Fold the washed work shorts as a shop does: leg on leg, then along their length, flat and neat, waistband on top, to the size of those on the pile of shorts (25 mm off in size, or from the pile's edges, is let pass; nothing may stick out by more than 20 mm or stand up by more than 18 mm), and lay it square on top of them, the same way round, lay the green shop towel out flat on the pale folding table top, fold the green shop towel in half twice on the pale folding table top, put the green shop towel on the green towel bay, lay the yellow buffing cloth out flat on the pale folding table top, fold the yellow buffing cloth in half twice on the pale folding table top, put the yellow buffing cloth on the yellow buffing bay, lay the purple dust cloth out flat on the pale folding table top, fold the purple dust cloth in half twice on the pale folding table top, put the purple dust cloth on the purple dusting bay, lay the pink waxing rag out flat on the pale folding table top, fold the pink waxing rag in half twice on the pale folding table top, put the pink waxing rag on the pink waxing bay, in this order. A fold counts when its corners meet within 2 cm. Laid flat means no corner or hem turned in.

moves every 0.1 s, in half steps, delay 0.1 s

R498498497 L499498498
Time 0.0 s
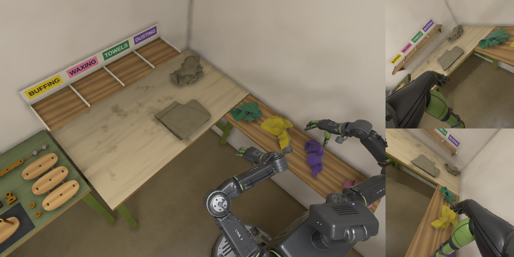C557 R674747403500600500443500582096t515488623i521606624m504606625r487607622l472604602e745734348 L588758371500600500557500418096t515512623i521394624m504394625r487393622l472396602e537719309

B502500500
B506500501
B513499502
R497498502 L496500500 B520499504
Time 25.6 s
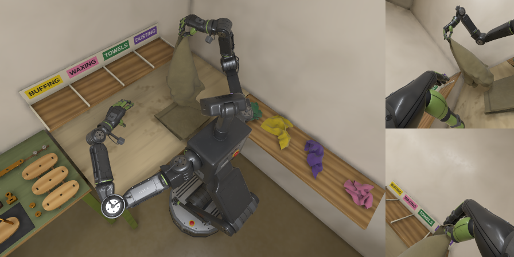C557 R497682504444579525429438533000t515538624i522549625m505549627r488547622l472586610e567727505 L434744421524577559471564429096t515512623i521394624m504394625r487393622l472396602e437749311

B485549502
B483554502
B483557502
B482558502
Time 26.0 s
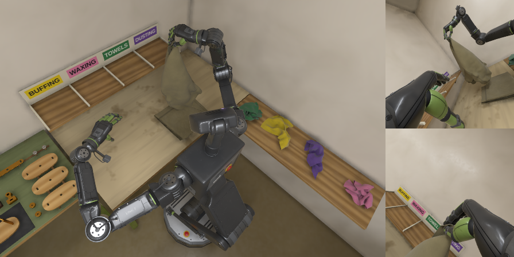C557 R485682481444579526428438532000t515538624i522549625m505549627r488547622l472586610e556727487 L423745398524576560471564429096t515512623i521394624m504394625r487393622l472396602e427749291

B483557502
B483555502
B485549502
B487542502
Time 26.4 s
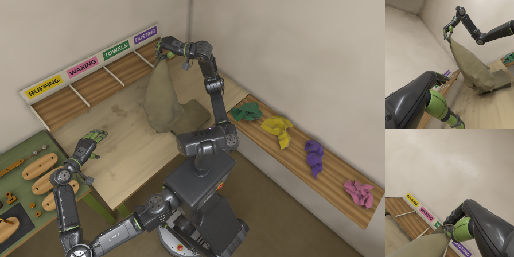C557 R472682459444579525428438532000t515538624i522549625m505549627r488547622l472586610e543727464 L410745375524576560472565429096t515512623i521394624m504394625r487393622l472396602e416750268

B490533501
B493524500
B496513500
hold
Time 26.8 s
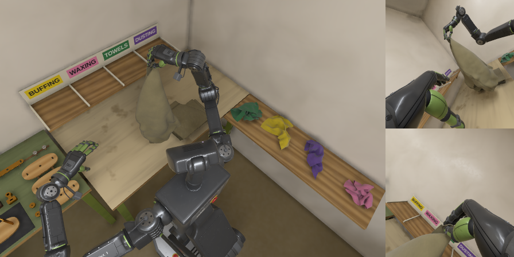C557 R466682446444579525428438532000t515538624i522549625m505549627r488547622l472586610e536727449 L404745362524576560472565429096t515512623i521394624m504394625r487393622l472396602e408750253

hold
hold
hold
hold
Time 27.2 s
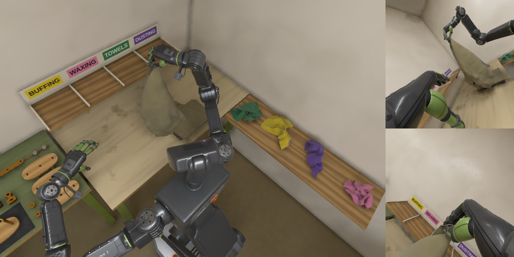C557 R466682447444579525428438532000t515538624i522549625m505549627r488547622l472586610e536727449 L405745364524577560472564429096t515512623i521394624m504394625r487393622l472396602e408750253

hold
hold
hold
hold
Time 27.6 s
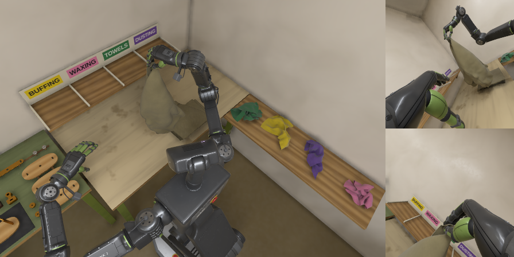C557 R466682446444579525428438532000t515538624i522549625m505549627r488547622l472586610e535727449 L404745363524576560472565429096t515512623i521394624m504394625r487393622l472396602e408750253

hold
R502496496500496500500 L503494501
R501496495500490500500 L502490503502502499500
R501498497500486500500 L500486507503504498500
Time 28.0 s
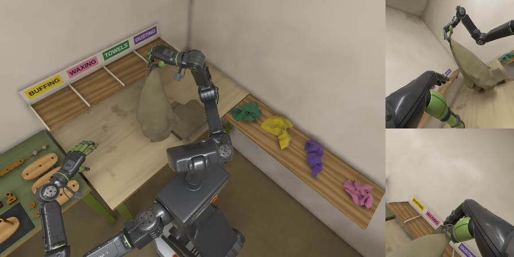C557 R466682446443579524427438530000t515538624i522549625m505549627r488547622l472586610e535727449 L404744363524576560472565429096t515512623i521394624m504394625r487393622l472396602e408750253

R501498497500482500500 L498482508503504498500
R500496496500478500500 L499478510504504500500
R499496494500476500500 L499474510504506500500
R498496492501476502500 L496474509503506498500
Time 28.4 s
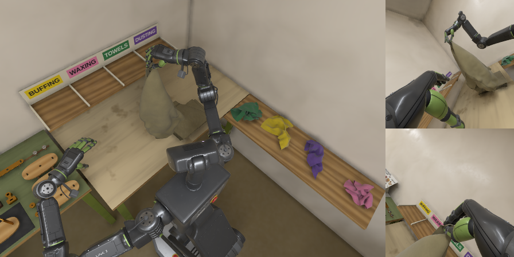C557 R465682445441579515423439519000t515538624i522549625m505549627r488547622l472586610e534729449 L403741365527574561470567432096t515512623i521394624m504394625r487393622l472396602e406750256

R496496493501476502500 L495476508505506497500
R496496493500476500500 L495478508505504497500
R496498493500476500500t505537480 L496478509503504498500
R497498495500476500500 L497476511504506500500
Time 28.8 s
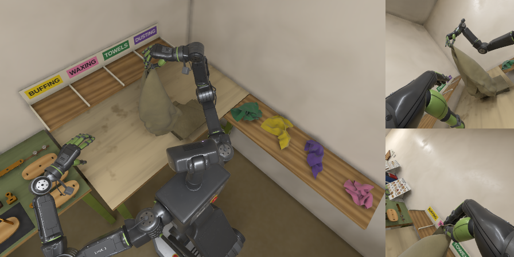C557 R463682443439579504421438505000t515538624i522549625m505549627r488547622l472586610e532730449 L402736367531572562469570435096t515512623i521394624m504394625r487393622l472396602e404751261

R497500495500478500500i497479489 L497476511504506500500
R497498495500476500500 L497476511505506497500
R497496495500476500500 L497476511505504497500
R499496494500476500500 L497476511503504498500
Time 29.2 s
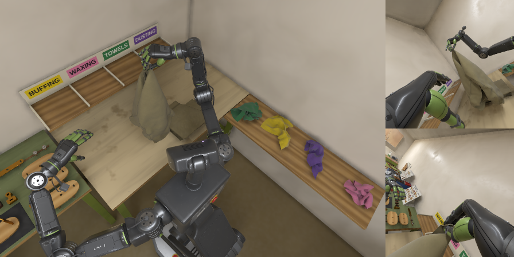C557 R461682442439579492422438489000t515538624i521550625m505549627r488547622l472586610e529731448 L401730370535569564467573440096t515512623i521394624m504394625r487393622l472396602e401751267

R499496491500476500500 L497478511503506498500
R499498491500476500500 L497478511506506499500
R498498492500476500500 L496478509506504499500e490506531
R496496493500478500500 L498478508503504498500
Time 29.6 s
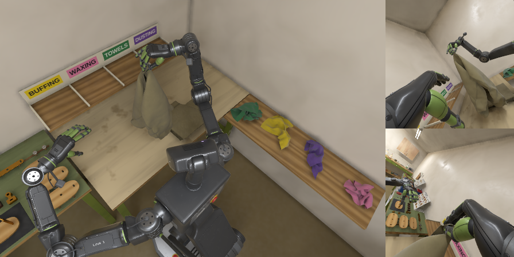C557 R460682440441579481425438476000t515538624i521550625m505549627r488547622l472586610e525730447 L399726373538566564466575443096t515512623i521394624m504394625r487393622l472396602e399751273

R497496495500480500500 L498480508503504498500
R500498496500484500500 L500482504502504499500e494504525
R499498494500490500500 L503486501502502499500
R501496495500494500500 L503492501
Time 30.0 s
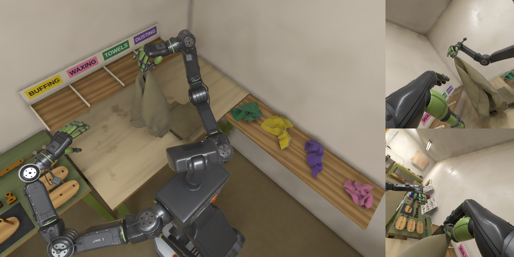C557 R459682439444579474428438468000t515539624i521550625m505549627r488547622l472586610e523729446 L399723374541565564465576445096t515512623i521394624m504394625r487393622l472396602e398751277

Ri497478489
R504498500
hold
hold
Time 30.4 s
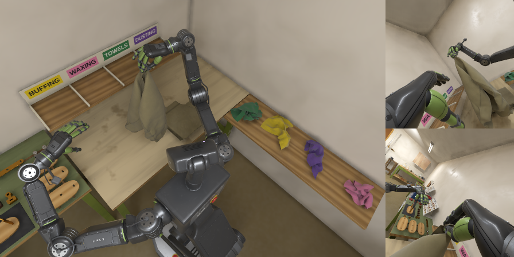C557 R459682438445579473429438466000t515539624i522550626m505549627r488547622l472586610e522728445 L399722374541564565466577446096t515512623i521394624m504394625r487393622l472396602e398752278

hold
hold
hold
hold
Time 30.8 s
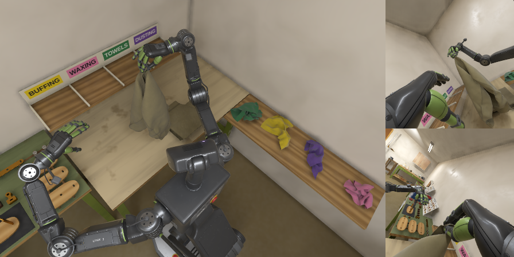C557 R459682439445579473429438466000t515539624i522550626m505549627r488547622l472586610e522728445 L399722374541564565466577446096t515512623i521394624m504394625r487393622l472396602e398752278

hold
hold
hold
hold
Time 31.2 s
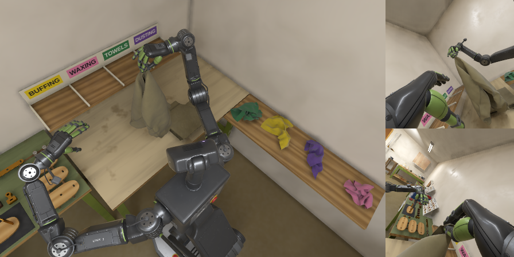C557 R459682439445579473429438466000t515539624i522550626m505549627r488547622l472586610e522728445 L399722374541564565466577446096t515512623i521394624m504394625r487393622l472396602e398752278

hold
hold
hold
hold
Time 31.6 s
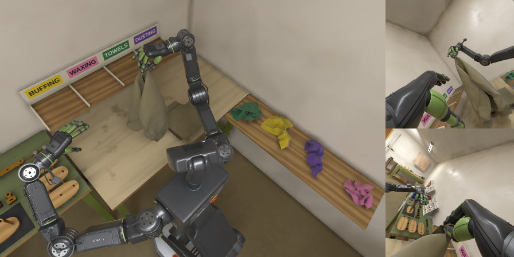C557 R459682439444579473429438466000t515539624i522550626m505549627r488547622l472586610e522728445 L399722374541564565466577446096t515512623i521394624m504394625r487393622l472396602e398752278

hold
hold
hold
hold
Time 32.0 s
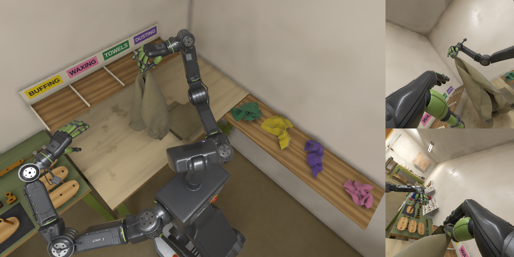C557 R459682439445579473429438466000t515539624i522550626m505549627r488547622l472586610e522728445 L399722374541564565466577446096t515512623i521394624m504394625r487393622l472396602e398752278

hold
hold
hold
hold
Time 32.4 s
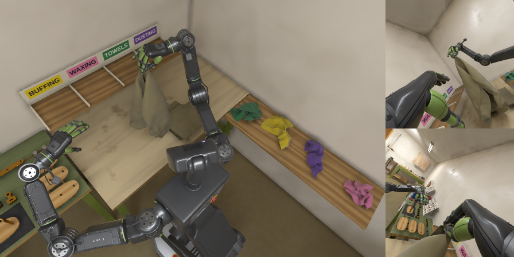C557 R459682439445579473429438466000t515539624i522550626m505549627r488547622l472586610e522728445 L399722374541564565466577446096t515512623i521394624m504394625r487393622l472396602e398752278

hold
hold
hold
hold
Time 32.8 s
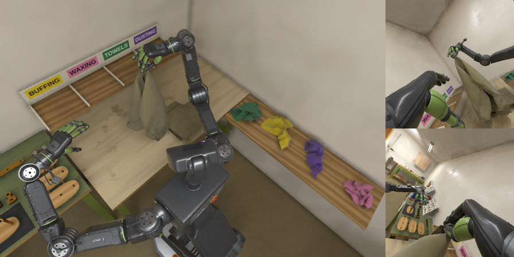C557 R459682439445579473429438466000t515539624i522550626m505549627r488547622l472586610e522728445 L399722374541564565466577446096t515512623i521394624m504394625r487393622l472396602e398752278

hold
hold
hold
hold
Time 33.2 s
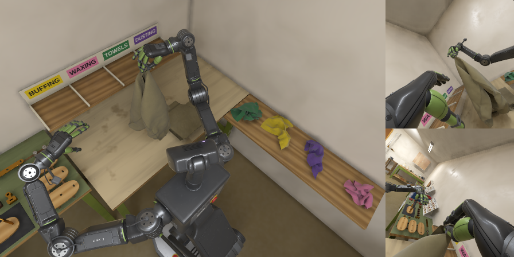C557 R459682439445579473429438466000t515539624i522550626m505549627r488547622l472586610e522728445 L399722374541564565466577446096t515512623i521394624m504394625r487393622l472396602e398752278

hold
hold
hold
hold
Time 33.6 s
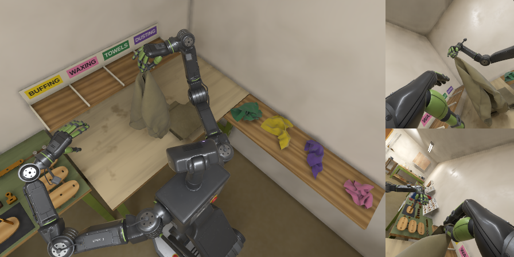C557 R459682439445579473429438466000t515539624i522550626m505549627r488547622l472586610e522728445 L399722374541564565466577446096t515512623i521394624m504394625r487393622l472396602e398752278

hold
hold
hold
hold
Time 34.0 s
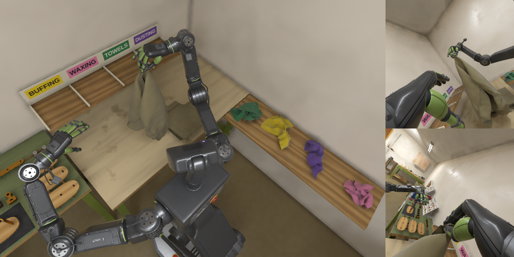C557 R459682439445579473429438466000t515539624i522550626m505549627r488547622l472586610e522728445 L399722374541564565466577446096t515512623i521394624m504394625r487393622l472396602e398752278

hold
hold
hold
hold
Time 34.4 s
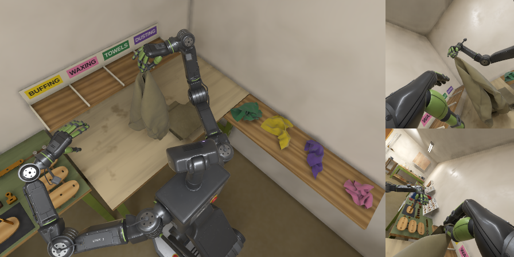C557 R459682439445579473429438466000t515539624i522550626m505550627r488547622l472586610e522728445 L399722374541564565466577446096t515512623i521394624m504394625r487393622l472396602e398752278

hold
hold
hold
hold
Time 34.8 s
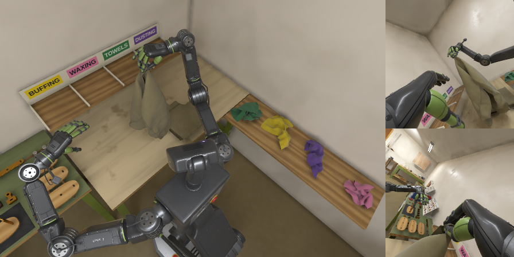C557 R459682439445579473429438466000t515539624i522550626m505550627r488547622l472586610e522728445 L399722374541564565466577446096t515512623i521394624m504394625r487393622l472396602e398752278

hold
hold
hold
hold
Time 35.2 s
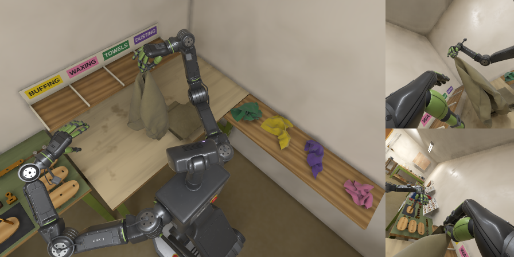C557 R459682439445579473429438466000t515539624i522550626m505550627r488547622l472586610e522728445 L399722374541564565466577446096t515512623i521394624m504394625r487393622l472396602e398752278

hold
hold
hold
hold
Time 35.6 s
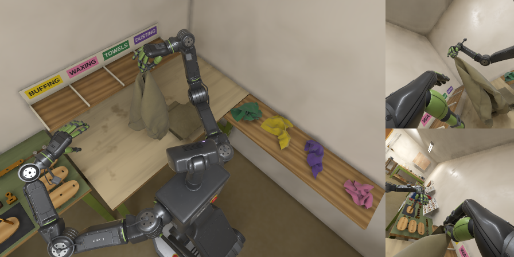C557 R459682439445579473429438466000t515539624i522550626m505550627r488547622l472586610e522728445 L399722374541564565466577446096t515512623i521394624m504394625r487393622l472396602e398752278

hold
hold
hold
hold
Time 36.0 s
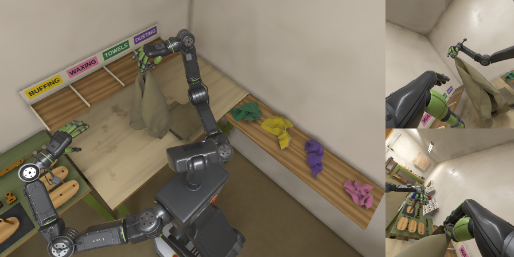C557 R459682439445579473429438466000t515539624i522550626m505550627r488547622l472586610e522728445 L399722374541564565466577446096t515512623i521394624m504394625r487393622l472396602e398752278

hold
hold
hold
hold
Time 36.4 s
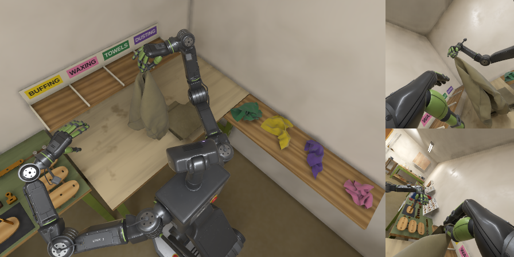C557 R459682439445579473429438466000t515539624i522550626m505550627r488547622l472586610e522728445 L399722374541564565466577446096t515512623i521394624m504394625r487393622l472396602e398752278

hold
hold
hold
hold
hold
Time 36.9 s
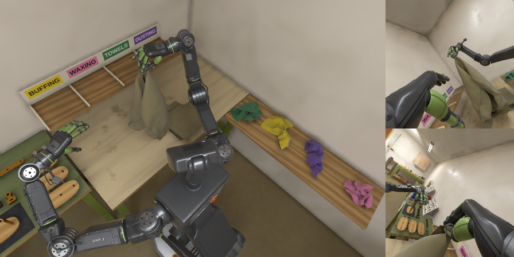C557 R459682439445579473429438466000t515539624i522550626m505550627r488547622l472586610e522728445 L399722374541564565466577446096t515512623i521394624m504394625r487393622l472396602e398752278

hold
hold
hold
hold
hold
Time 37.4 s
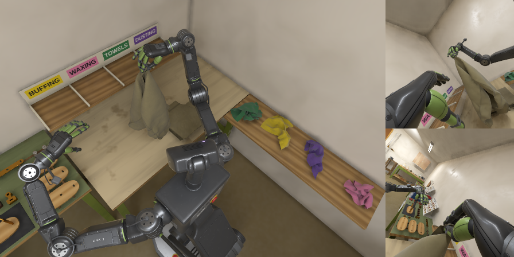C557 R459682439445579473429438466000t515539624i522550626m505550627r488547622l472586610e522728445 L399722374541564565466577446096t515512623i521394624m504394625r487393622l472396602e398752278

hold
hold
hold
R488498495501504502500 L503502482498498501500
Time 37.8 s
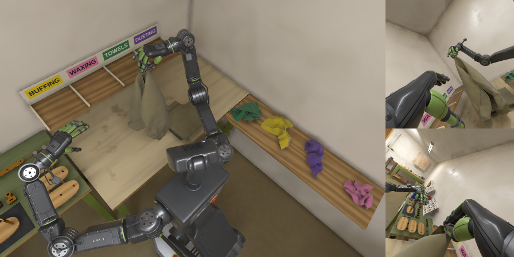C557 R459682439445579473429438466000t515539624i522550626m505550627r488547622l472586610e522728445 L399722374541564565466577446096t515512623i521394624m504394625r487393622l472396602e398752278

R471498489501508502500 L505508462495494503500
R457500481500510500500 L507514445493492504500
R447500478500514500500 L508518435491490505500
R438500478500516500500 L509524428489486504500
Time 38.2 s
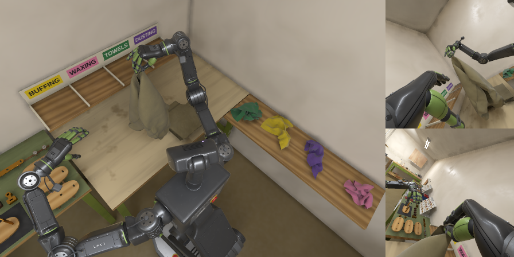C557 R452682437443579477427438471000t515539624i522550626m505550627r488547622l472586610e520729444 L399725366537568564467574441096t515512623i521394624m504394625r487393622l472396602e400752270

R433500477502516499500 L509528425487484505500
R434502474501518502500 L513526427487486505500
R433502472501520502500 L515526431487486505500
R432500471501518502500 L515526438487486505500
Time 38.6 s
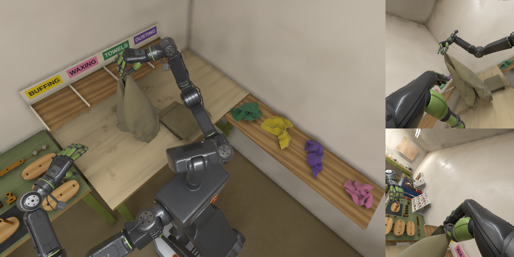C557 R436684431440579484424438480000t515539624i522550626m505550627r488547622l472586610e514728441 L401731350527575561471567431096t515512623i521394624m504394625r487393622l472396602e409750251

R431496469501518502500 L512524446488486507500
R431500469500518500500 L514526452485486506500
R430502467500516500500 L519528457486486504500
R426504465501514502500 L521530460486486504500
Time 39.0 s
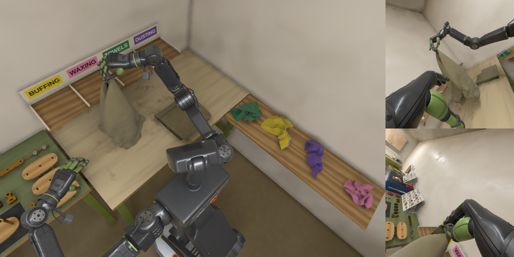C557 R420684425439579492421439490000t515539624i522550626m505550627r488547622l472586610e506726436 L403738338517581556477558422096t515512623i521394624m504394625r487393622l472396602e421744237

R421506461501514502500 L520532463486486504500
R418508455501516502500 L519532461486486504500
R419510453501514502500e461482453 L519530461487488501500
R425512451501514502500e470476457 L519528466487488501500
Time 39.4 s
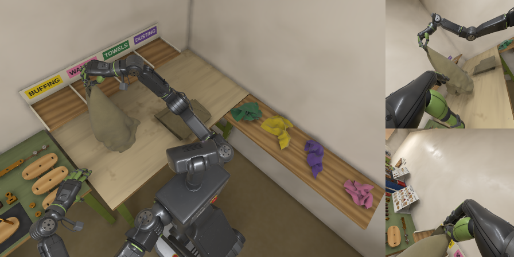C557 R402686416439579499421439498000t515539624i522550626m505550627r488547622l472586610e498723427 L406746329510587549484550415096t515512623i521394624m504394625r487393622l472396602e434738228

R435512457499514503500e479472461 L518526471486486504500e542494480
R451516468498514501500e488476468 L514520480486486504500
R468516477500514500500e494482478 L509512488488488503500
R489526490502510499500e504494502 L506506494491492501500
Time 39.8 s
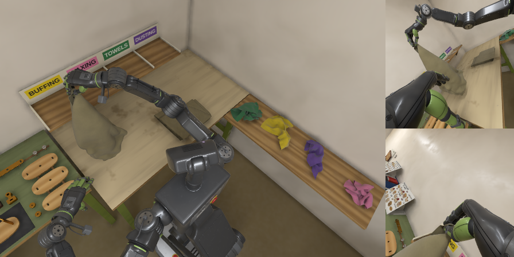C557 R388690408439579505421439506000t515539624i522550626m505550627r488547622l472586610e493718419 L408751323504591541493541409096t515512623i521394624m504394625r487393622l472396602e443736224

R510540501501506497500e517506525 L503500498496496500500
R526560508499502494500e526522545
R533576509498500492500 L503496501498500501500
R540578509498500492500
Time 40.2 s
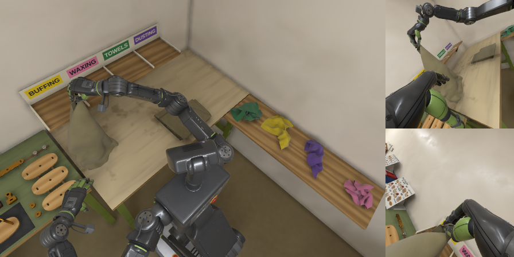C557 R390701408442581507420441509000t515539624i522550626m505550627r488547622l472586610e496719424 L408752323502593538495538408096t515512623i521394624m504394625r487393622l472396602e445734223

R546576510499500494500e533544548
R547564509500498493500
R546556508499498491500
R547552509499500491500e524540530
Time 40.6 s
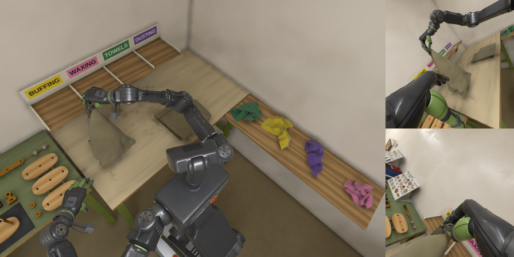C557 R400719410446584507417446509000t515539624i522550626m505550627r488547622l472586610e505731436 L408752323502593537495537407096t515512623i521394624m504394625r487393622l472396602e445734223

R549552513498500492500
R550550515498500492500
R552552513499500491500
R554552512500500493500
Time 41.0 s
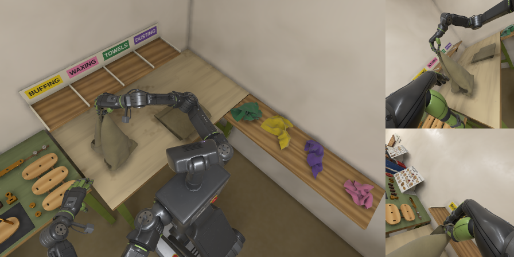C557 R409729413450586506414450510000t515539624i522550626m505550627r488547622l472586610e510738441 L408752323502593537495537407096t515512623i521394624m504394625r487393622l472396602e445734223

R555552514500500493500
R557550515499500491500
R559550517498500492500
R560548516498500492500
